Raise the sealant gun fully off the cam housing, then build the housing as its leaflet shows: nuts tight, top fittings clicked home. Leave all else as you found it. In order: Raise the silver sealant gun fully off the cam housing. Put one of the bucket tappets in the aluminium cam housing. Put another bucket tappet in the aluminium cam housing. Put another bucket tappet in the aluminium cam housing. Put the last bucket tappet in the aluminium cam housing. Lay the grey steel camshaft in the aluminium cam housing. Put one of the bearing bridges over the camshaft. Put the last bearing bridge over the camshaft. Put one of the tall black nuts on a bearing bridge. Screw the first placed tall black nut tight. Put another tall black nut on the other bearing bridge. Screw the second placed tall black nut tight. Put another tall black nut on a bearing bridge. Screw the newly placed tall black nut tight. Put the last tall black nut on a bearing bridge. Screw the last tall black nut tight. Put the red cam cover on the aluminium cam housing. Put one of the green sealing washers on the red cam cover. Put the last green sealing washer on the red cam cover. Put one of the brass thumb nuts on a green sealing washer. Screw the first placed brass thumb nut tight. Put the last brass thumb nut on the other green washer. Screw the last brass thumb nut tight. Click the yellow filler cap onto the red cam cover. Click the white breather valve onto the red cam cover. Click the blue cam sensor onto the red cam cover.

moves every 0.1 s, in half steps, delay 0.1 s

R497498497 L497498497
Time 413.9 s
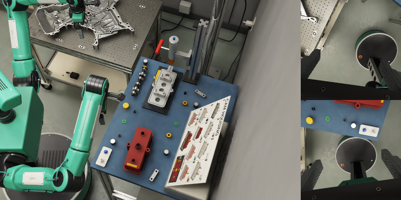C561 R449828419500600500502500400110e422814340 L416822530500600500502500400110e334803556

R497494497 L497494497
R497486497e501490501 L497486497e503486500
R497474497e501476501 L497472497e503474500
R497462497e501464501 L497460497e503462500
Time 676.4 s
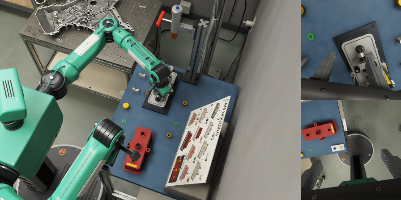C561 R468785351500600500466500406110e414769286 L510877463500600500436500576067e447828533

L451506393500468500527
L451502396499468501500
L450502397499468501500
L453502397500468500500
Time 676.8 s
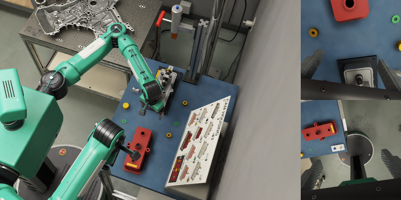C561 R468785351500600500466500406110e414769286 L500878441500600501419500559101e457828525

L454506396500468500500
L456514397500468500500
L458520408500470500500e552510430
L466530427499478501500e539510443
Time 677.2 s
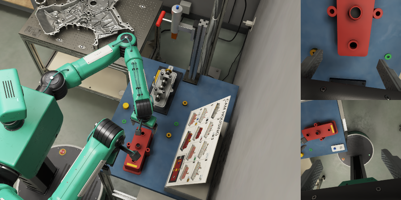C561 R468785351500600500466500406110e414769286 L491881420500600501408500539101e469831512

L476536451497486500500
L486536475499492499500
L496524490
L497512497
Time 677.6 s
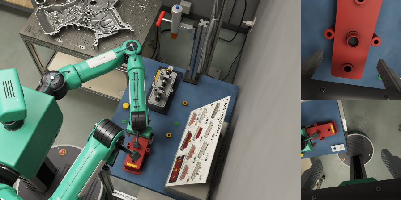C561 R468785351500600500466500406110e414768286 L487888411500600501405500530101e475833503

hold
hold
Re501512507 L499500499e503512497
L497518497500498500500
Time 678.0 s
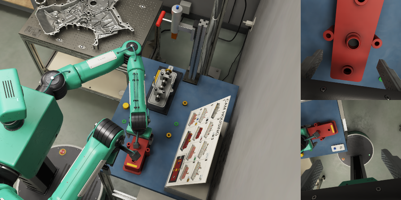C561 R468785351500600500466500406110e414768286 L487889410500600500405500530101e475834503

L497538497
L496548499
L496552501
L496552501
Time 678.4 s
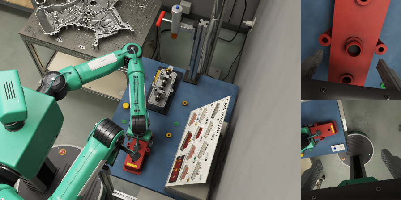C561 R468785351500600500466500406110e414770287 L487897410500600500404500530101e475838502

L499546499500500500500
L497536497
L497524497
hold
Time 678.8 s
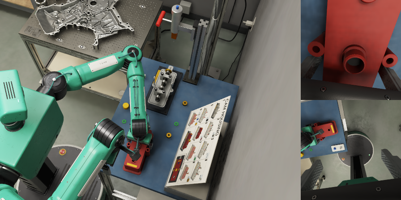C561 R468785351500600500466500406110e414770287 L487907410500600500404499530101e475843502

L497502500
L497498500
L497498500500500500460
L499498499500500500460
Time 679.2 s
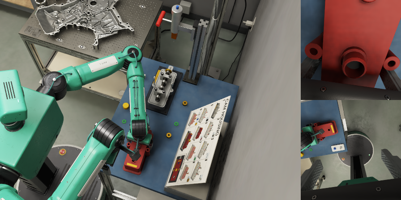C561 R468785351500600500466500406110e414770287 L487908410500600500404500530101e474844502

L499498499500500500460
L497498500500500500490
L497498500500500500490
L497498500500500500490
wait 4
L499468501500496500500
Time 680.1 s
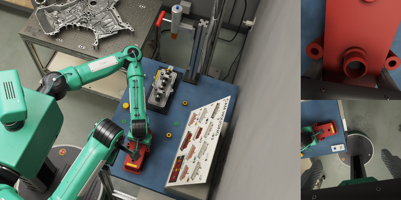C561 R468785351500600500466500406110e414770287 L487908410500600500404500529078e474844502

L500438508500488500500e500470506
L510416527499464499500
L514412548500442500500
L519426561499428501500
